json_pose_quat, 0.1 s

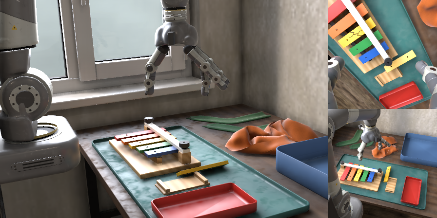R 443 -54 970, 0 0 -100, 82 -57 0, 129, tips 0 -80 178, 30 123 159, 0 72 181, -30 123 159. Camera 22 -1067 1197, 34 91 -25, 93 -36 -5
{"arm": {"position": [0.443, -0.054, 0.970], "rotation": [0.002, -0.887, -0.462, 0.001], "gripper": 0.129, "thumb": [0.000, -0.080, 0.178], "index": [0.030, 0.123, 0.159], "middle": [0.000, 0.072, 0.181], "ring": [-0.030, 0.123, 0.159]}}

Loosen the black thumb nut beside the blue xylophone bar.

{"arm": {"position": [0.442, -0.059, 0.964], "rotation": [0.002, -0.919, -0.393, 0.000], "gripper": 0.121, "thumb": [0.000, -0.071, 0.178], "index": [0.030, 0.120, 0.161], "middle": [0.000, 0.063, 0.181], "ring": [-0.030, 0.120, 0.161]}}
